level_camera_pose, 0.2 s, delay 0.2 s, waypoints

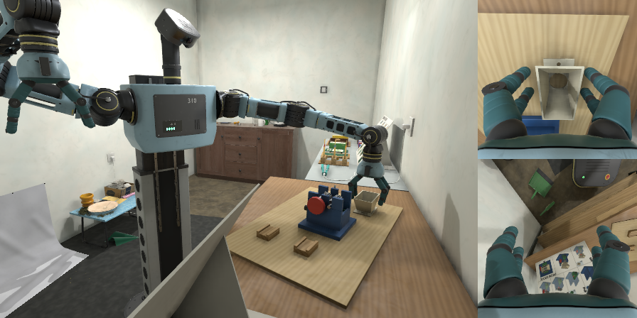R -380 60 556, 0 100 0, 79 0 61, 112, tips 19 -66 131, 19 66 131, -19 66 131, -19 -66 131. L 455 363 904, 0 100 0, 77 0 -64, 78, tips 18 47 131, 19 -47 131, -19 -47 131, -19 47 131. Base. Camera 416, 0 24 97, 100 0 0
R405515389500600500579500561112t500500500i500500500m500500500r500500500 L614591476500600500577500436078t500500500i500500500m500500500r500500500 B500500500

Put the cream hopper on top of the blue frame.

L614591475500600500577500436067t500494500i500507500m500505500r500493500 B501500500
